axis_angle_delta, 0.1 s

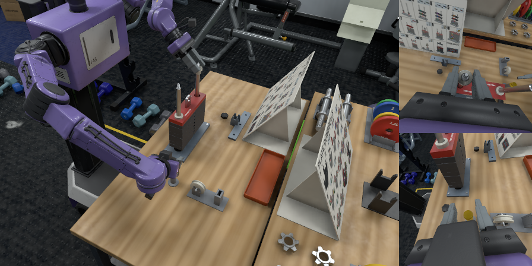R 581 -238 871, -15 81 -57, 98 18 0, 42. L 520 63 1052, 73 0 -68, 0 -100 0, 31. Base. Camera 923 -804 1631, -29 66 -69, 90 44 5

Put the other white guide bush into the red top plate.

right position: 0.0 0.0 0.0
left position: 0.0 0.0 -2.0; rotation: 0.86 -0.01 -0.51 0.1; gripper: 0.0
base: 0.0 0.0 0.0
